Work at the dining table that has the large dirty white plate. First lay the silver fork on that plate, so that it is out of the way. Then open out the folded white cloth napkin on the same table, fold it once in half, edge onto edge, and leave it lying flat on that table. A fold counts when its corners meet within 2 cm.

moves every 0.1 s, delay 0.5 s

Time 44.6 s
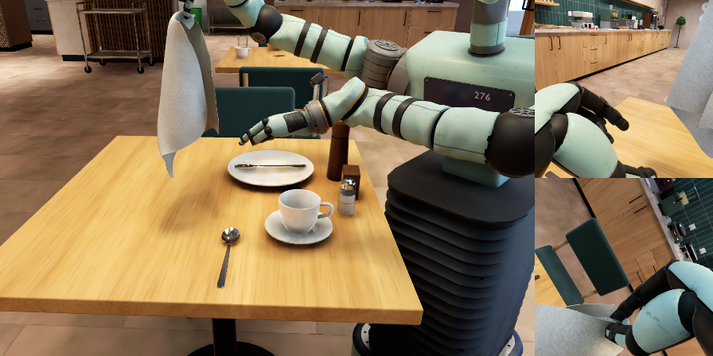C526 R462515466480597487515490402000t512533603i514545604m506538553e500526531 L494572446435561546567517573029t512489604i513432606m506463562e588550387

hold
hold
hold
hold
hold
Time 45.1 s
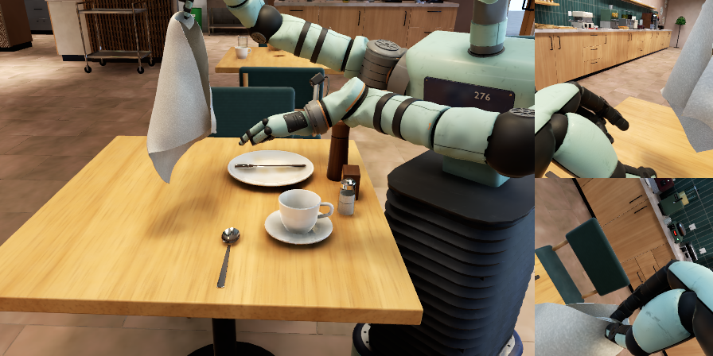C526 R462515466480597487515490402000t512533603i514545604m506538553e500526531 L494572446435561546567517573029t512489604i513432606m506463562e588550387

hold
hold
hold
hold
hold
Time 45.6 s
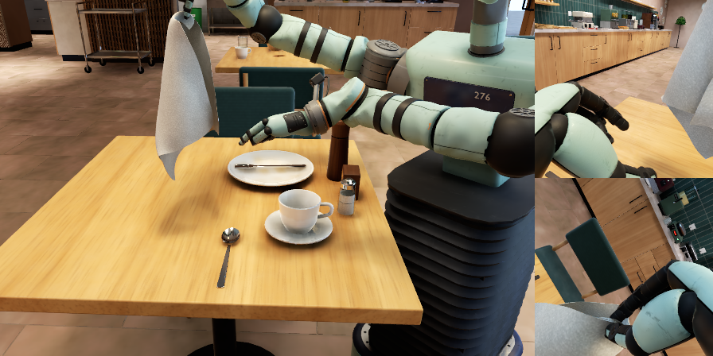C526 R462515466480597487515490402000t512533603i514545604m506538553e500526531 L494572446435561546567517573029t512489604i513432606m506463562e588550387

hold
hold
hold
hold
hold
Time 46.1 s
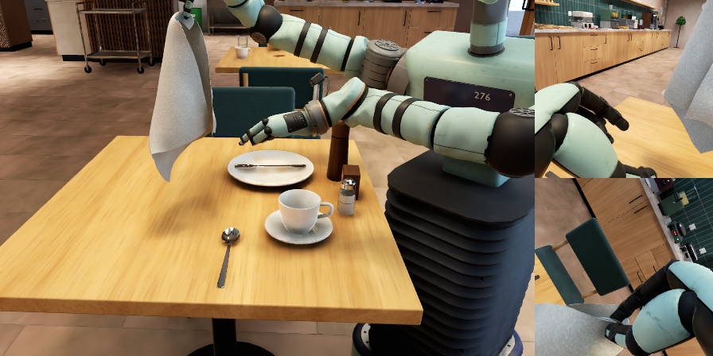C526 R462515466480597487515490402000t512533603i514545604m506538553e500526531 L494572446435561546567517573029t512489604i513432606m506463562e588550387

hold
hold
hold
hold
hold
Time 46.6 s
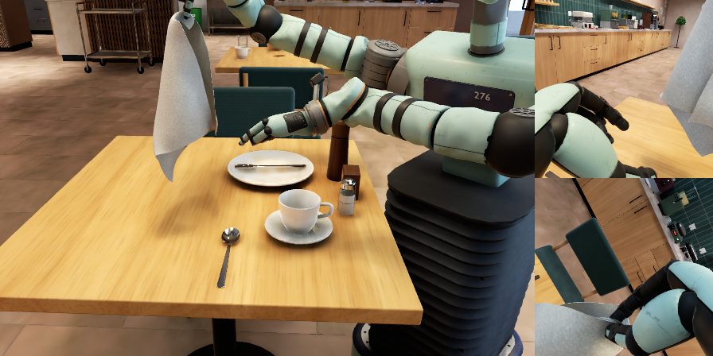C526 R462515466480597487515490402000t512533603i514545604m506538553e500526531 L494572446435561546567517573029t512489604i513432606m506463562e588550387

hold
hold
hold
hold
hold
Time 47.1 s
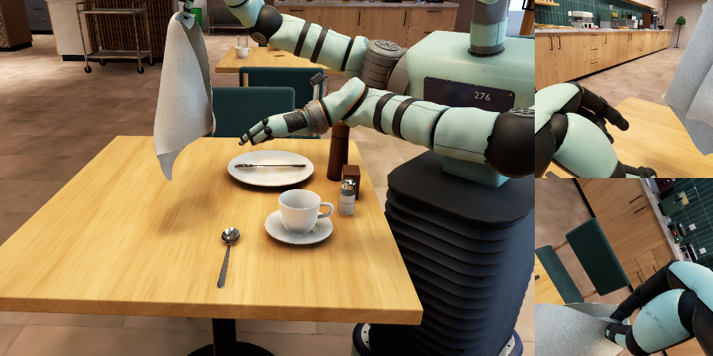C526 R462515466480597487515490402000t512533603i514545604m506538553e500526531 L494572446435561546567517573029t512489604i513432606m506463562e588550387

hold
hold
hold
hold
hold
hold
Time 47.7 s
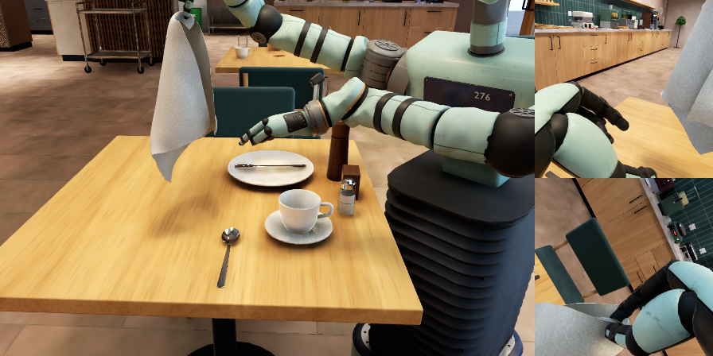C526 R462515466480597487515490402000t512533603i514545604m506538553e500526531 L494572446435561546567517573029t512489604i513432606m506463562e588550387

hold
hold
hold
L498498501504503502500t500499500e501512499
L493498501508506503500t500494500i500505499m500500499e503522498
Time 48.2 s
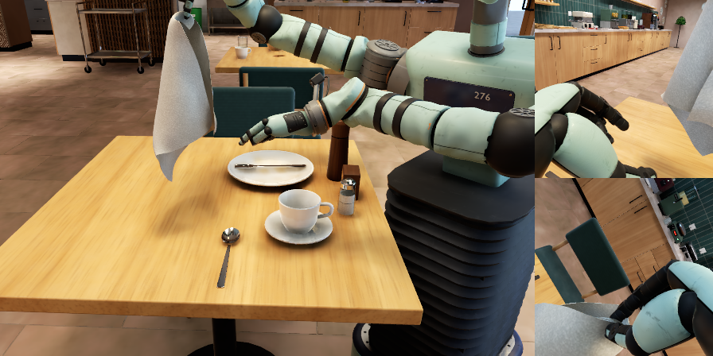C526 R462515466480597487515490402000t512533603i514545604m506538553e500526531 L494572446435561546567517573029t512489604i513432606m506463562e588550387

L489498501510507504500t500498500i500502499m499500500
L488497502511508505500t500496500i500504500
L488497502512509505500t501491499i501508499m500500498
L488498502513510505500t500499500i500502500m501500500
L488498502513510505500t500494499i500506499m500500499
L488498502512509505500t500502501i500498501m500500502
L487497502512509505500i500499501m500500501
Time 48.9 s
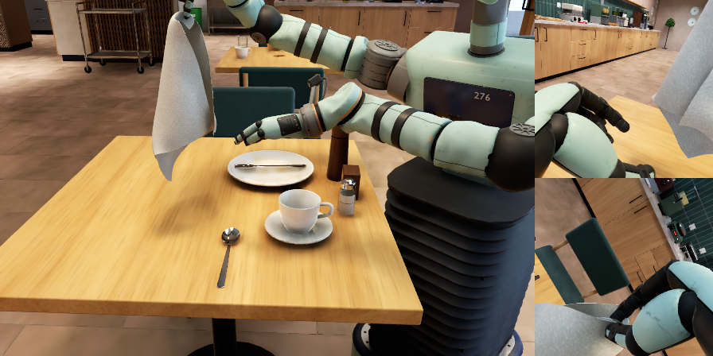C526 R462515466480597487515490402000t512533603i514545604m506538553e500526531 L491571446436553556571513569024t512486604i513435605m505463562e588556387

L488498502513509504500t500501500i500499500
L488498502513509504500i500501500
L488498503512509505500t500499500
L489498502511508505500t500495499i500504499
L491498502509507504500t500499500i500501500
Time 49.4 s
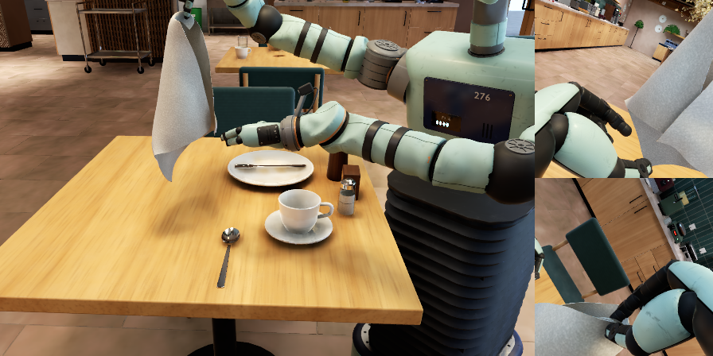C526 R462515466480597487515490402000t512533603i514545604m506538553e500526531 L482570448445531578583504556017t513481604i513440605m505464562e588562389

L496497501505504502500t500495499i500505499
Lt500502501i500499501
hold
hold
Lt500501500
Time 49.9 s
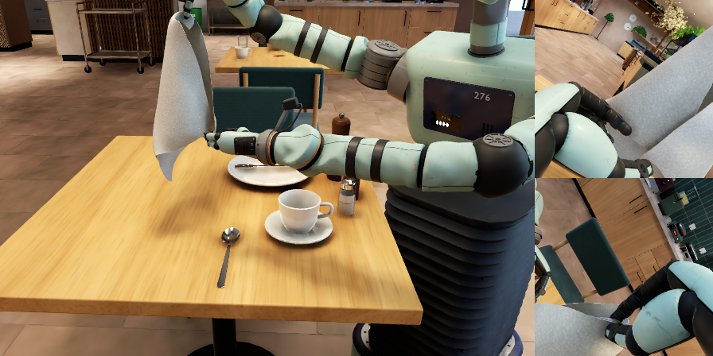C526 R462515466480597487515490402000t512533603i514545604m506538553e500526531 L476570450457510590590500543016t513481604i513440605m505464562e584561395

hold
hold
L503498501
hold
hold
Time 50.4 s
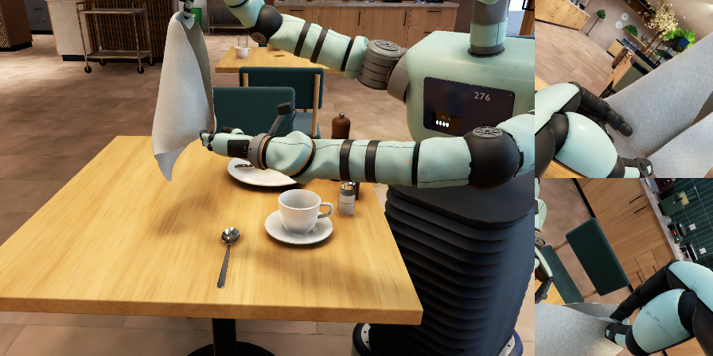C526 R462515466480597487515490402000t512533603i514545604m506538553e500526531 L475569450460505592592500540017t513481605i513441606m505464562e583560397

hold
L502498506t500498500i500503499
L501498511t500493499i500508498m500500499
L501498512t500496500i500504500m500500501
L501498512t500496499i500503499m499500500
L501498512t500500501i500499501m500500501
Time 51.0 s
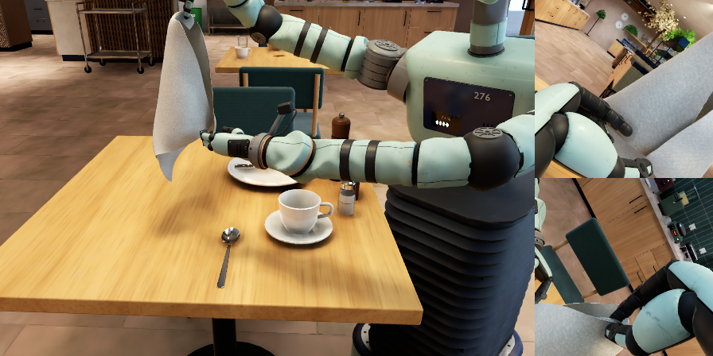C526 R462515466480597487515490402000t512533603i514545604m506538553e500526531 L475569450460505592592500540017t513481604i513441606m505464562e583560397

L501498511t500499500i500501500
L501498507t501494498i501507498m500500498
Lt500499500i499500500m500499500
Lt500494499i500504499m500500499
Lt499502501i499497501m500500501
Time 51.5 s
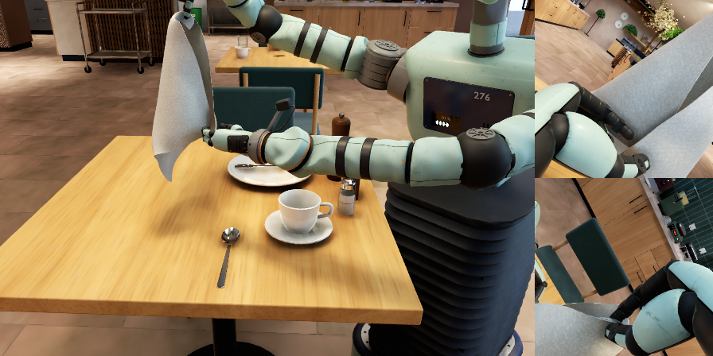C526 R462515466480597487515490402000t512533603i514545604m506538553e500526531 L474569456460505592592500540009t513476604i513446605m505464562e582561400

Lt499498501i500502501
Lt500498501
Lt500501500i500500501
Lt501493498i501506498m500500499
Lt500499500i500502500m500500501
Lt500498500i500503500
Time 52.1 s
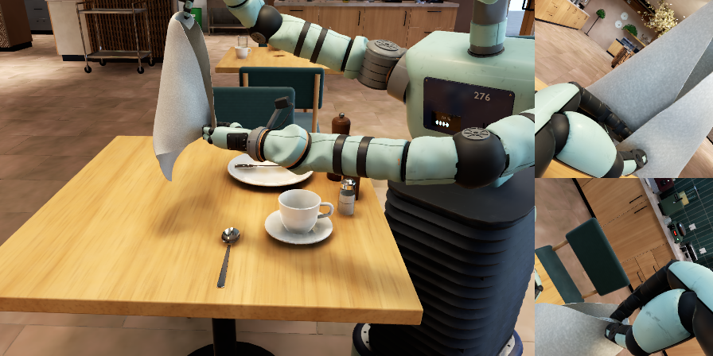C526 R462515466480597487515490402000t512533603i514545604m506538553e500526531 L474569458460505592592500540004t513473604i513448605m505463562e581562402

Lt499498501i500503501m500500501
Lt500497500i501505500
Lt500496500i501506499
Lt500495500i501505499
Li501505499
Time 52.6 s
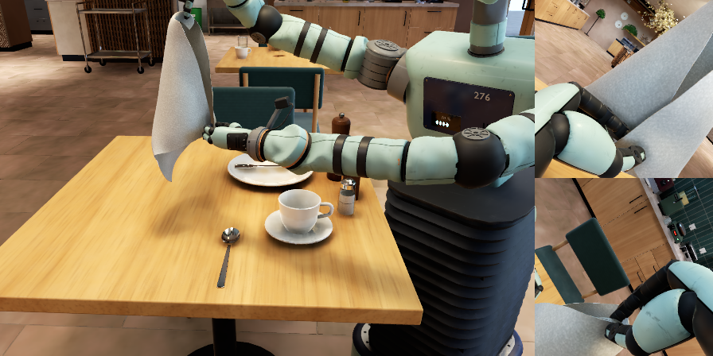C526 R462515466480597487515490402000t512533603i514545604m506538553e500526531 L474569458460505592592500540000t513470604i513452605m505464563e581562402

Lt500494499i501506498
Lt500492499i501507498
Lt500491497i501509497m500500499
Lt501485494i502515494m500500497
Lt502480491i503521491
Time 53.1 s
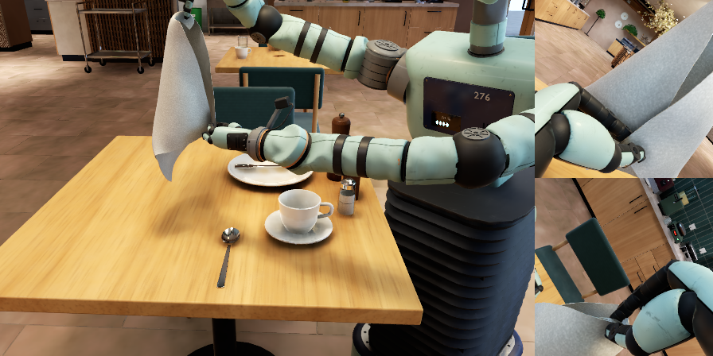C526 R462515466480597487515490402000t512533603i514545604m506538553e500526531 L474569458460505592592500540000t513467605i514455606m505464563e581562402

Lm500500497
Lm500500497
hold
Lm500500497
hold
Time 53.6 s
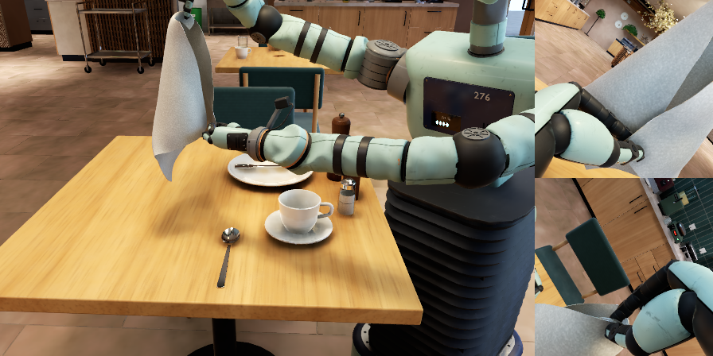C526 R462515466480597487515490402000t512533603i514545604m506538553e500526531 L474569458460505592592500540000t512466605i514456606m505463561e581562402

Lm500500497
hold
Lm500500498
Lm500499498
hold
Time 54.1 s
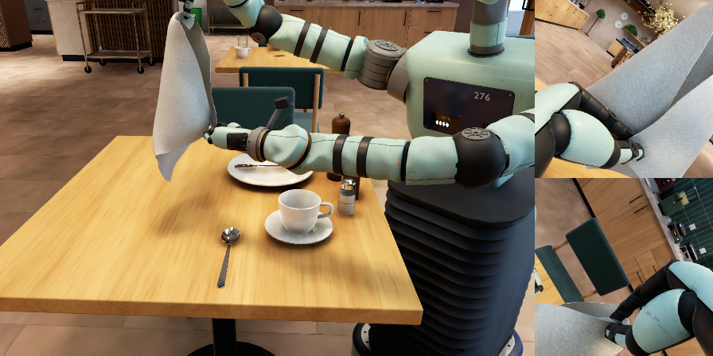C526 R462515466480597487515490402000t512533603i514545604m506538553e500526531 L474569458460505592592500540000t513466605i515457606m505463556e581562402

hold
hold
hold
hold
hold
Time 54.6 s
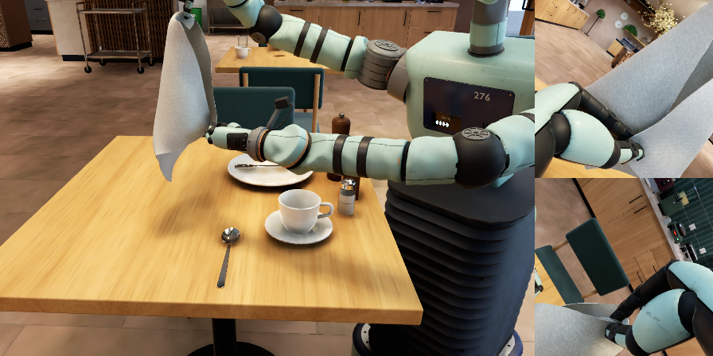C526 R462515466480597487515490402000t512533603i514545604m506538553e500526531 L474569458460505592592500540000t513466605i515457606m505463553e581562402

hold
hold
hold
hold
hold
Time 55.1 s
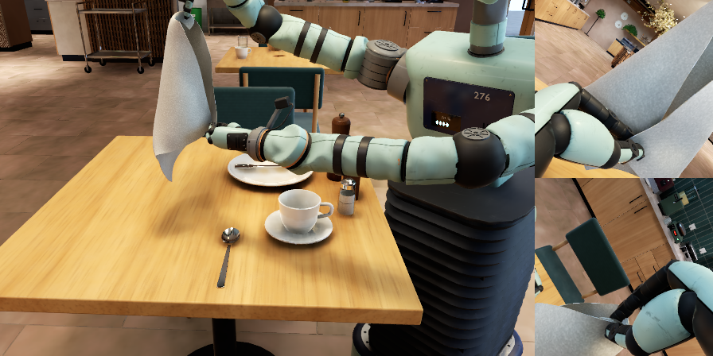C526 R462515466480597487515490402000t512533603i514545604m506538553e500526531 L474569458460505592592500540000t513466605i515457606m505462553e581562402

L502494493499497500500
L501489486498494499500
L501486483498493499500
L501485482497493499500
L501486484497493498500
L501487485498494499500
L501492491499496500500
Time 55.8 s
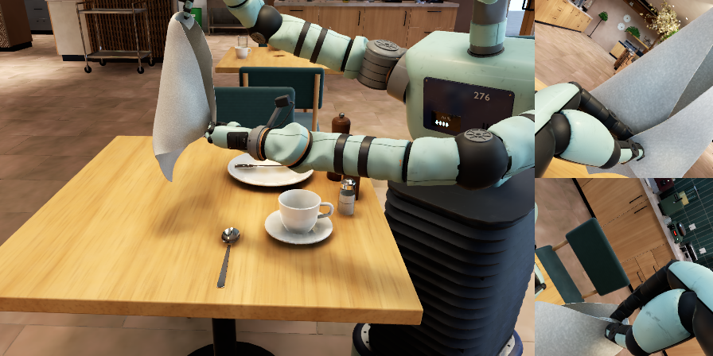C526 R462515466480597487515490402000t512533603i514545604m506538553e500526531 L473568456457507590590500543000t513466605i515457606m505462553e581562401

hold
L502498500
hold
hold
hold
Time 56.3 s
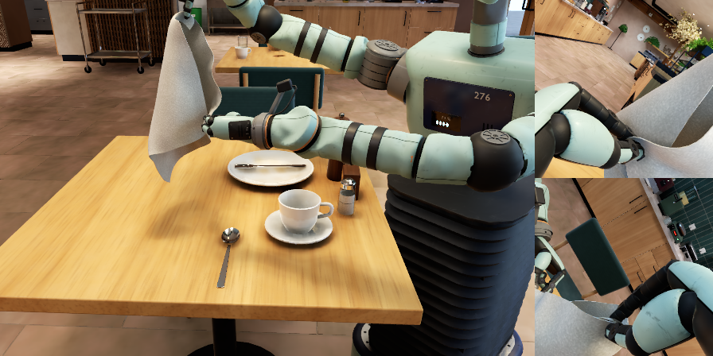C526 R462515466480597487515490402000t512533603i514545604m506538553e500526531 L472561447447512584584500554000t513466605i515457606m505462553e584561396

hold
hold
hold
hold
hold
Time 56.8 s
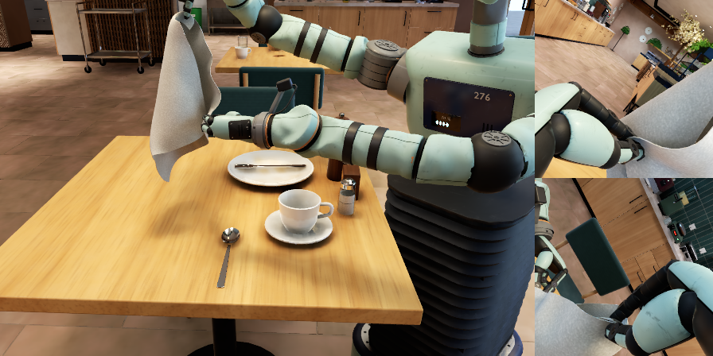C526 R462515466480597487515490402000t512533603i514545604m506538553e500526531 L472561447446512584584500554000t513466605i515457606m505462553e584561396

hold
hold
hold
hold
hold
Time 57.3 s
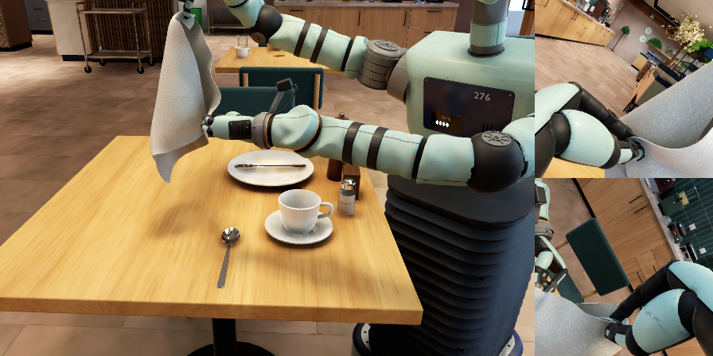C526 R462515466480597487515490402000t512533603i514545604m506538553e500526531 L472561447446512584584500554000t513466605i515457606m505462553e584561396

hold
hold
hold
hold
R492501496499504501500 L500492495499497499500
R482505493497508501500 L498486490499493499500
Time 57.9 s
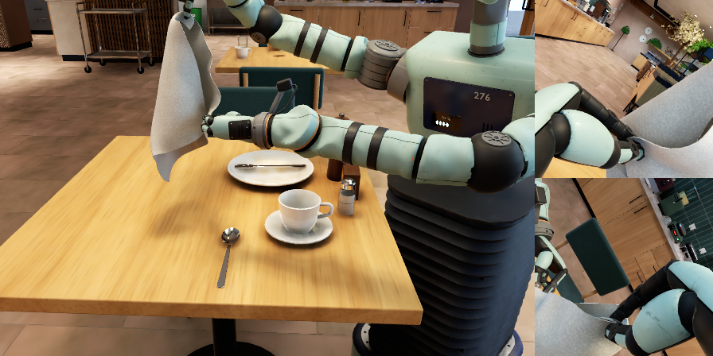C526 R462515466480597487515490402000t512533603i514545604m506538553e500526531 L472561447446512584584500554000t513466605i515457606m505462553e584561396

R475509490496510502500 L496481485499490499500e498492502
R469511488495512502500 L494478483499489499500e497489502
R467512487495513502500 L493477481498488499500
R467513487495513503500 L493480481498488499500
R468513489494514503500 L493481481499489500500
R468514490493514503500 L492484481499490500500
R468515491493514503500 L492487482500490499500
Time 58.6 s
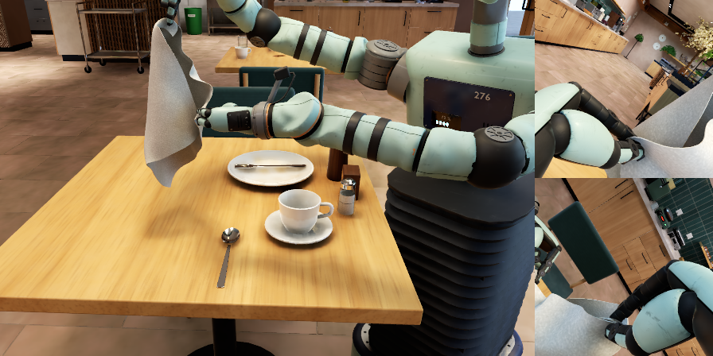C526 R453519462477596485503485401000t512533603i514545604m506538553e499528529 L470555441438514577578500563000t513466605i515457606m505462553e584559395

R468517491493515503500 L492491482500491499500
R469518492493515503500 L491494481500492500500
R469519493492515503500 L490496481500492501500
R469519494492515503500 L490497481499492501500
R470519494492515503500 L491497482500492500500
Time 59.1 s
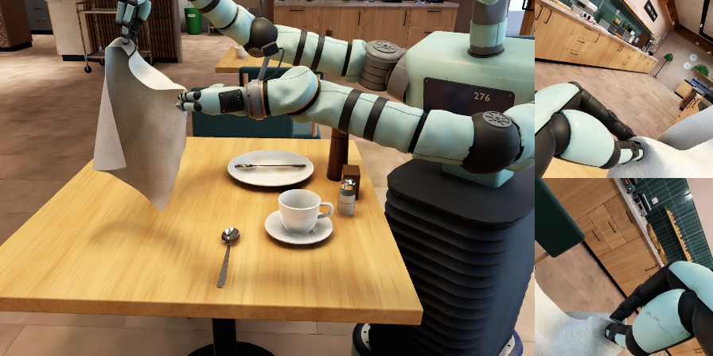C526 R432528455470593481477473406000t512533603i514545604m506538553e497534522 L464546429423517561562500579000t513466605i515457605m505462553e581553399

R474516494493513503500 L493497485500493500500
R481512495495510502500 L495497488500495500500
R491506498497506502500 L499497492
R499500500
R502498501500501501500 Li502518492
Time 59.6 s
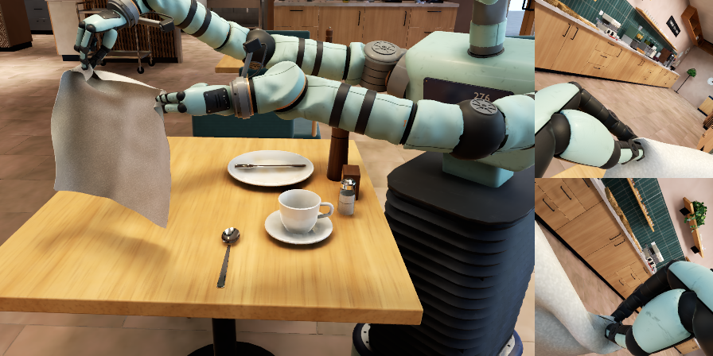C526 R415538452462590478456461419000t512533603i514545604m506538553e496539517 L457545419415517550551500586000t513466605i515457605m505462553e579551404

hold
hold
hold
hold
hold
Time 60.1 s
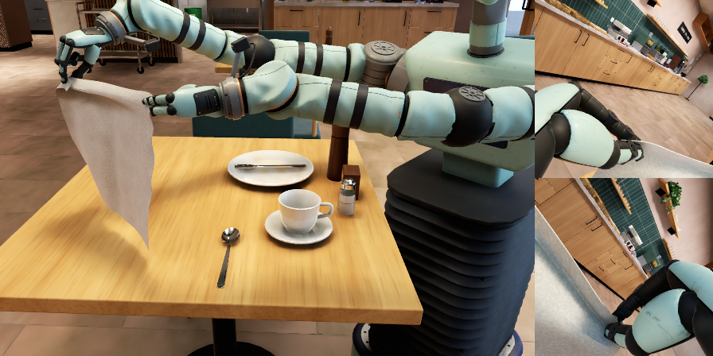C526 R407543450457587477447455428000t512533603i514544604m506538553e495541513 L454544415413518546546500589000t512465605i515458605m505462553e577548410

hold
hold
hold
hold
hold
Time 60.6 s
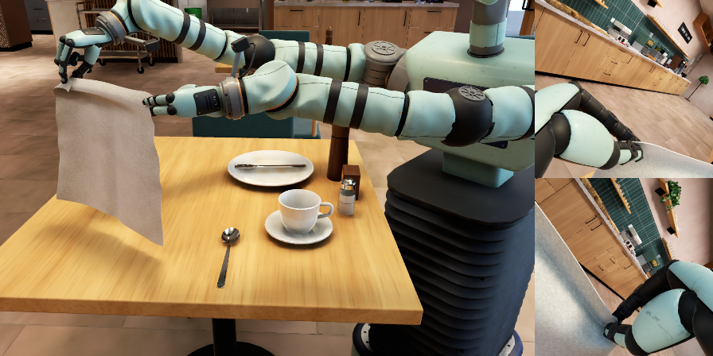C526 R407543450457587478447455428000t513533603i514544604m506538553e495541513 L454544415413517545546500589000t511466605i515458605m505462553e577548410

hold
hold
hold
Rt501513495
hold
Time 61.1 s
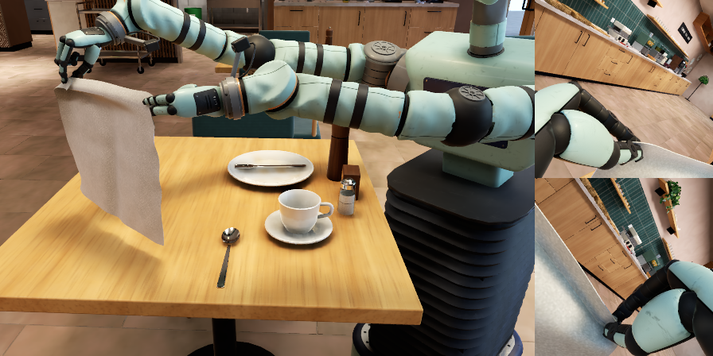C526 R407543450457587478447455428000t513533603i514544604m506538553e495541513 L454544415413517545546500589000t511466605i515458605m505462553e577548410

hold
hold
hold
hold
hold
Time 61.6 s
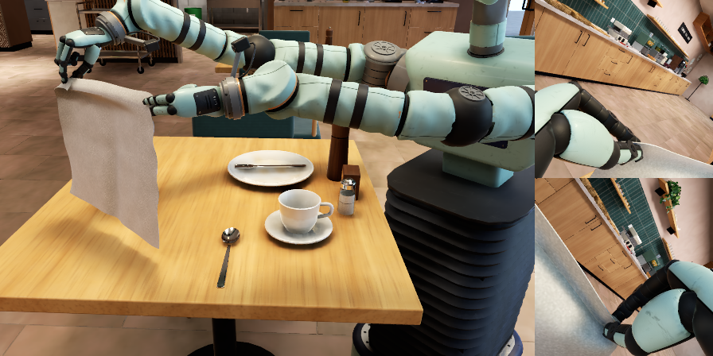C526 R407543450457587478447455428000t513533603i514544604m506538553e495541513 L454544415413517545546500589000t511466605i515458605m505462553e577548410

hold
hold
hold
hold
hold
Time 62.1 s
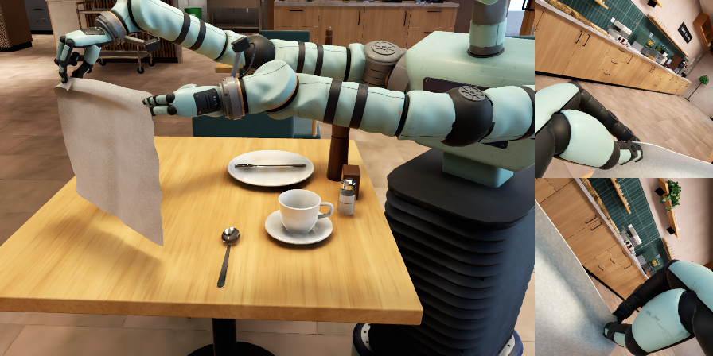C526 R407543450457587478447455428000t513533603i514544604m506538553e495541513 L454544415413517545546500589000t511466605i515458605m505462553e577548410

hold
hold
hold
hold
hold
